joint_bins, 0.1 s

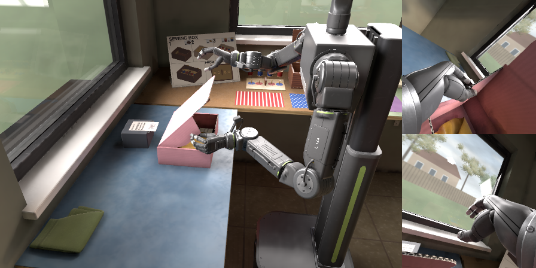R joints 31 49 -47 141 155 74 -95, 509 -155 317, 83 16 -54, 56 -24 79, 42, tips 12 12 105, 18 67 105, 4 66 105, -11 67 102, -23 69 91. L joints 1 22 -44 111 109 64 -5, 498 129 137, 94 -35 0, -35 -94 1, 1, tips 13 -30 105, 19 -44 106, 4 -44 105, -11 -40 102, -23 -40 92. Torso joints 728. Base. Camera 295 1093 753, 15 -84 -52, -98 -17 -1

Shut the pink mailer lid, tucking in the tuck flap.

128 110 130 125 129 135 104 133 128 128 128 128 128 128 128 128 128 128 128 128 128 128 128 128 128 128 128 128 128 128 0 128 128 128 128 128 128 128 128 128 128 128 128 128 128 128 128 128 128 128
